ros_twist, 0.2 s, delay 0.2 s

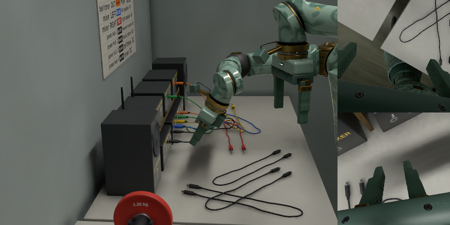R 595 -154 115, 40 -28 -87, -55 -83 1, 30. L 471 213 302, 0 0 -100, 0 -100 0, 110. Base. Camera 934 1148 622, -19 -94 -30, -98 21 -4

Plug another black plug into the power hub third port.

right_twist: {linear: {x: 0.028, y: 0.194, z: -0.104}, angular: {x: -0.01, y: -0.02, z: -0.12}}
right_gripper: {position: 0.030}
left_twist: {linear: {x: 0.000, y: 0.000, z: 0.000}, angular: {x: 0.00, y: 0.00, z: 0.00}}
left_gripper: {position: 0.110}
cmd_vel: {linear: {x: 0.000, y: 0.000}, angular: {z: 0.00}}
